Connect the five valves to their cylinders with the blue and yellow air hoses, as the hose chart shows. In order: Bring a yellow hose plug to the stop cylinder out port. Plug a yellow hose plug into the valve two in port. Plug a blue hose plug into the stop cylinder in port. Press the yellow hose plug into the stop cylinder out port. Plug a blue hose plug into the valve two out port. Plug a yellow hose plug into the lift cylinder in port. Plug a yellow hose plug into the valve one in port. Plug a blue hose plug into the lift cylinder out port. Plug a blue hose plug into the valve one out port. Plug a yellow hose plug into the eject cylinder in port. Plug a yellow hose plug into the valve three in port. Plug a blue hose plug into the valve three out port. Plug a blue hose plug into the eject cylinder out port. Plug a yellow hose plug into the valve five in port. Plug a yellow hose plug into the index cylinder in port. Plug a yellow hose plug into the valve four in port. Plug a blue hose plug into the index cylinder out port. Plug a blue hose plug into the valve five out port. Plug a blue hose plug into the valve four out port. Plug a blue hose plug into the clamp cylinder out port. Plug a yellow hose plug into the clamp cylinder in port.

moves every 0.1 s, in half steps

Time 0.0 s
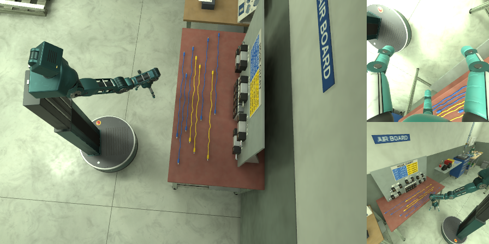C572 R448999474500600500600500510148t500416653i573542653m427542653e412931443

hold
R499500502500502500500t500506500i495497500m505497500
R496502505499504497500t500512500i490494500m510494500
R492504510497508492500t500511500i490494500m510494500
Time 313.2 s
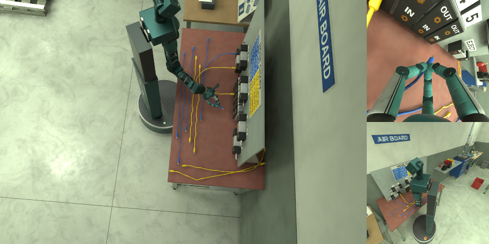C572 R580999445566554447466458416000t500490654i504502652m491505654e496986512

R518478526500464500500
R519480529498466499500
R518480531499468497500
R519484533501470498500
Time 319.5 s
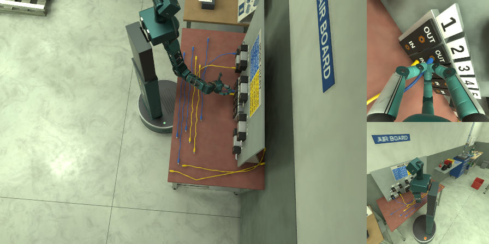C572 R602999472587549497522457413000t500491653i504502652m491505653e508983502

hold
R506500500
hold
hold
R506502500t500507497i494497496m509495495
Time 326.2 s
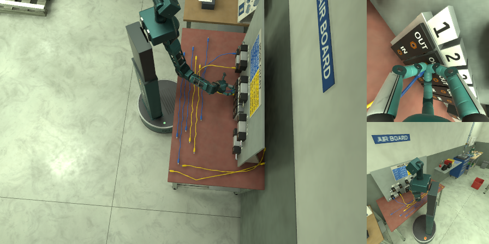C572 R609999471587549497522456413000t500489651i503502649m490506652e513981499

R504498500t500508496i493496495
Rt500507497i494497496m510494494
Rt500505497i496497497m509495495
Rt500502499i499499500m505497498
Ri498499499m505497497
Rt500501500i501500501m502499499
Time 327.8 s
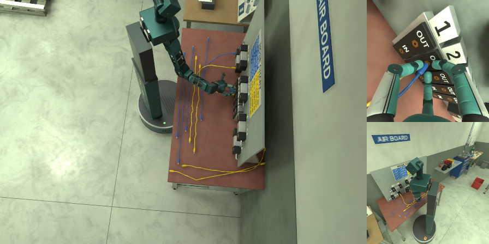C572 R608999471587549497522456413022t500479653i517510652m485509652e512982500

R475512503t500503500
R477512504t500503500
R482510502
R487506501
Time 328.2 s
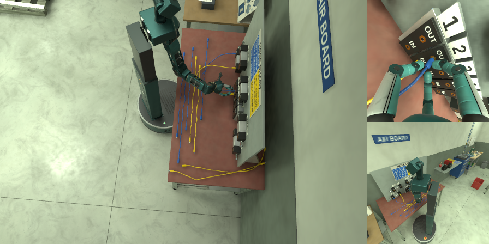C572 R602999472587549497522456413021t500481653i517510652m484509653e508983502

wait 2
R500500500
hold
Rt500503500i498499500m503499500
Rt500505500i496498500m504497500
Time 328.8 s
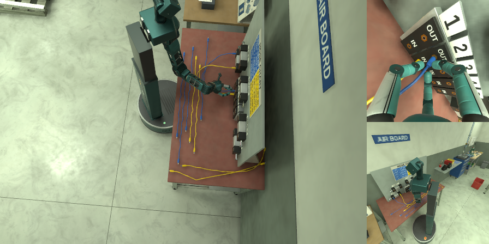C572 R602999472587549497522456413019t500483653i516509652m485509653e507983503

R497498501t500505500i496498500
Rt500504500i496498500m504498500
Rt500502499i497498499m503498499
Rt500506497i493496496m507496496
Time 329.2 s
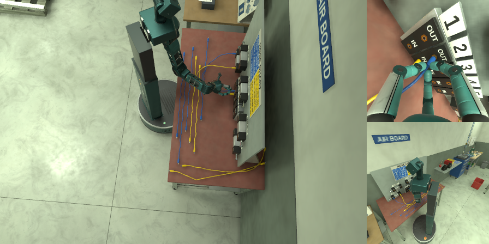C572 R601999472587549497522456413009t500487652i511507652m489506652e507983503

Rt500502499i499499499m502499499
R504500500t500505498i495497498m506497497
R507498498t500508496i493496496m510494494
R510498497t500511495i490494494m513492492
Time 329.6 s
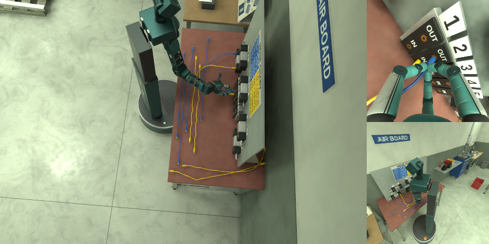C572 R602999472587549497522457413002t500490651i506503649m491505651e508983502

R513498499t500509495m512493493
R515498500t500508497i496497498m510494495
R516498498t500508496i495497497m511494494
hold
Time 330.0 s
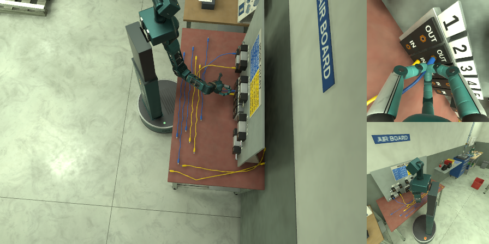C572 R603999472587549497522457413000t500490651i504502648m492505651e509983502

R513498499
Rm510494494
Rt500507497i496498498
Rm510494495
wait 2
R518500498i497498498m509495495
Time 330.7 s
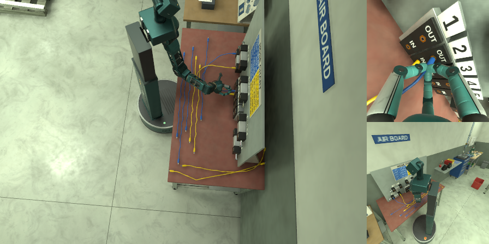C572 R603999472587550497522457413000t500490651i504502648m492505651e509983502

R520500499t500506497i498499499
Rm508495496
R518500498
hold
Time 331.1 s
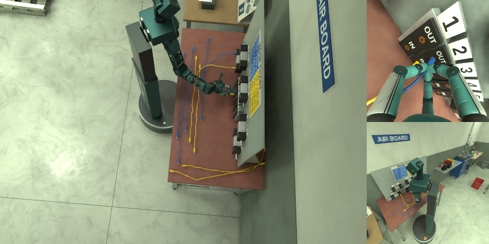C572 R604999472587550498522457413000t500490651i504502648m492505651e509983501

hold
hold
R512500498
R510500497t500503498i501500500m505497497
R505498498t500498500i506503503m499501500
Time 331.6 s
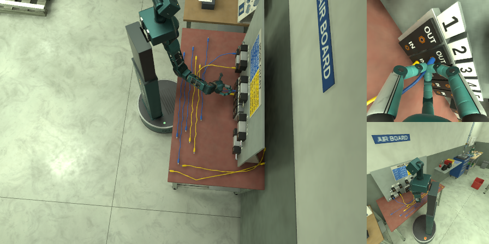C572 R604999472587549498522457413001t500490651i504503648m491505651e509983501

R501498498t500494501i509505504m495503501
R496498500i509505504m495503501
R488496502t500495501i507504503m495503501
R477482504t500498501m498501501
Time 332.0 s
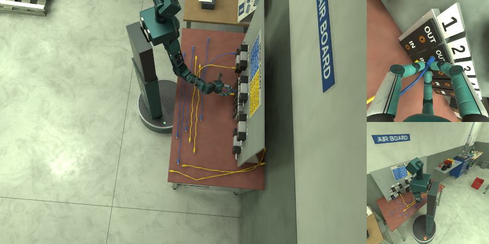C572 R602999472587549497522456413016t500483652i513508652m486508652e508983502

R471466504
R471462502t500501500
R473470502
R480482503502502501500
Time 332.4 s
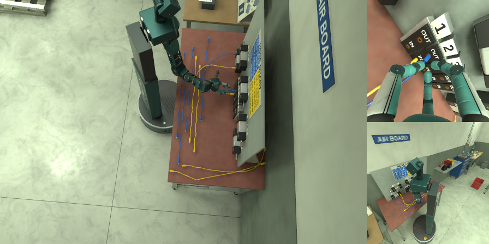C572 R596999472587549497522456413016t500484653i514508653m486508653e506984503

R484490502501504503500
R486494503500506504500
R484496502502510505500
R484496502503514508500
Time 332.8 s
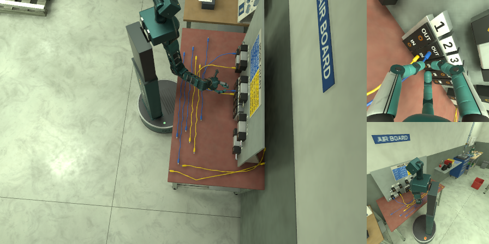C572 R593998473585552493518458411016t500484652i514508653m486508653e504984505

R487496501503516508500
R488496502503520510500
R488498504504522512500
R491498505505524515500
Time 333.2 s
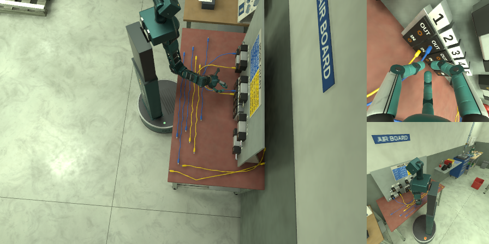C572 R590997473579559482508462408016t500484652i514508653m486508653e502985507

R494498504505528515500
R494496504504530517500
R494496504506532517500
R499496504507530516500
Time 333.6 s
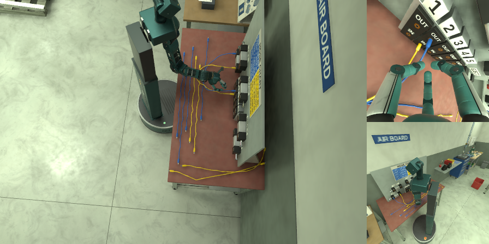C572 R588997473565569468491465407016t500484652i514508653m486508653e503985509

R499498502505526515500
R499500502504518512500
R499502502502512507500
R499502502501506503500
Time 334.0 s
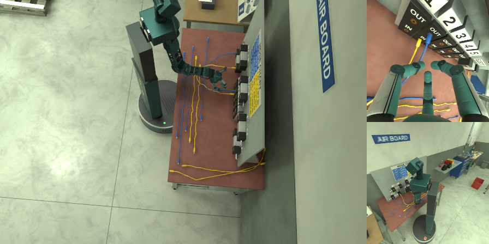C572 R588997473556574462482466408016t500484652i514508653m486508653e506985509

R500500500
hold
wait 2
B500500497
B500500493
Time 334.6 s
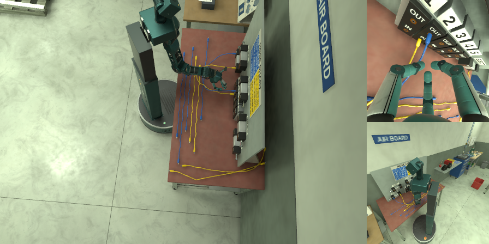C572 R588997473555574462482467407016t500484652i514508653m486508653e506985509

B499500487
B499500481
B499500476
B499500471
